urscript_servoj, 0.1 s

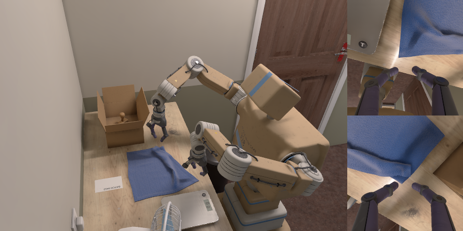R joints 129 25 -129 85 -68 32 -160, 472 -279 87, 4 3 -100, 59 -80 0, 29, tips 0 -23 146, 0 23 146. L joints 115 -3 -97 90 -68 27 -54, 333 -29 74, -12 -22 -97, 47 -87 13, 29, tips 0 23 146, 0 -23 147. Torso joints 367. Camera 672 838 1071, -20 -78 -59, -97 23 1
servoj([2.2544, 0.4437, -2.2434, 1.4875, -1.1818, 0.5566, -2.7951]) # right
rq_move(197) # right
set_thumb([0.000, -0.023, 0.146]) # right
set_index([0.000, 0.023, 0.146]) # right
servoj([2.0131, -0.0455, -1.6899, 1.5664, -1.1834, 0.4729, -0.9412]) # left
rq_move(196) # left
set_thumb([0.000, 0.023, 0.146]) # left
set_index([0.000, -0.023, 0.147]) # left
set_torso([0.367])

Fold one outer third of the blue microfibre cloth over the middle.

servoj([2.2086, 0.4232, -2.2467, 1.4566, -1.1556, 0.5367, -2.7911]) # right
rq_move(195) # right
set_index([0.000, 0.022, 0.146]) # right
servoj([1.9806, -0.0749, -1.7386, 1.4786, -1.1742, 0.5074, -1.0028]) # left
set_index([0.000, -0.022, 0.147]) # left
